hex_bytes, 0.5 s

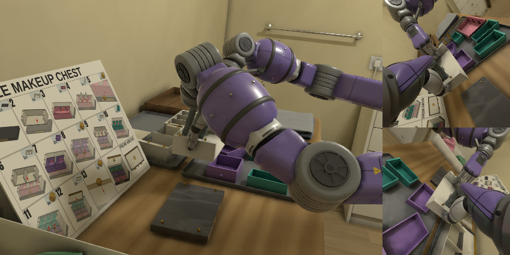R 84 307 964, -20 98 7, -29 0 -96, 6, tips 15 37 124, 20 58 125, 5 58 125, -12 58 122. L 32 306 805, -20 98 7, -31 0 -95, 6, tips 15 -36 124, 22 -56 126, 5 -57 125, -13 -56 122. Base. Camera 426, 3 32 95, 100 -9 0

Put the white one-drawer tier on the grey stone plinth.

800800800800800800FFF800800800800800800800800800800800800800800800800800800FFF8008008008008008008008008008068107FB6EFBBA7FB
